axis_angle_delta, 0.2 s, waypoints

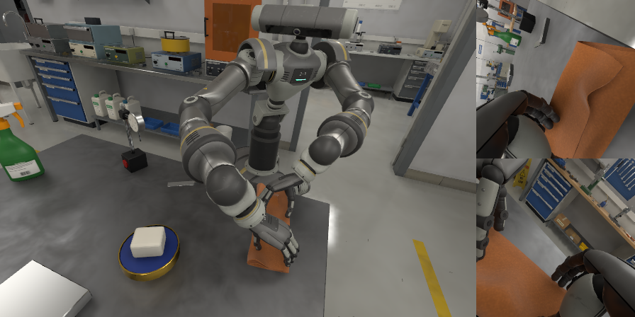R 708 -383 21, 3 6 -100, 57 82 6, 48, tips 14 9 104, 18 70 105, 4 70 105, -11 70 102, -23 72 92. L 614 -317 22, 39 -24 -89, 57 82 3, 48, tips 12 -9 105, 18 -70 105, 3 -70 106, -10 -70 102, -23 -72 92. Camera 953 -603 453, -76 37 -53, 40 91 6

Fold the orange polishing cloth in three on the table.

right position: 1.2 -0.8 0.0; rotation: -0.14 -0.99 0.04 1.1; gripper: 4.8; thumb: -0.1 0.0 0.0; index: 0.0 0.0 0.0; middle: 0.0 0.0 0.0; ring: 0.0 0.0 0.0; little: -0.1 -0.1 0.0
left position: 0.0 0.0 0.0; gripper: 4.9; thumb: 0.0 0.0 0.0; index: 0.0 0.0 0.0; middle: 0.0 0.0 0.0; ring: -0.1 0.0 0.0; little: -0.1 0.1 0.0
